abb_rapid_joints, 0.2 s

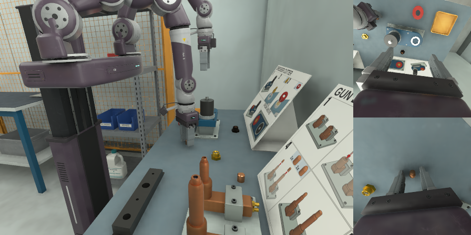R joints -32 61 22 92 -1 5 -6, 365 3 17, 0 0 -100, -64 77 0, 40. L joints 4 14 24 107 0 35 -4, 411 211 282, 1 0 -100, 0 100 0, 94. Torso joints 885. Base. Camera 516 -682 350, -25 91 -32, 97 25 -5
T_ROB_R: MoveAbsJ [-32.3,61.4,21.9,91.7,-1.4,5.1,-6.3], vmax, fine, tool0;
T_ROB_R: g_MoveTo 40.4;
T_ROB_L: MoveAbsJ [3.5,13.7,24.1,106.7,0.3,34.8,-3.9], vmax, fine, tool0;
T_ROB_L: g_MoveTo 94.0;
Set_torso [884.7];
Set_base [0.0,0.0,0.0];

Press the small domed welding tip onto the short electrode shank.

T_ROB_R: MoveAbsJ [-32.3,61.4,21.9,91.7,-1.3,5.2,-6.3], vmax, fine, tool0;
T_ROB_R: g_MoveTo 0.4;
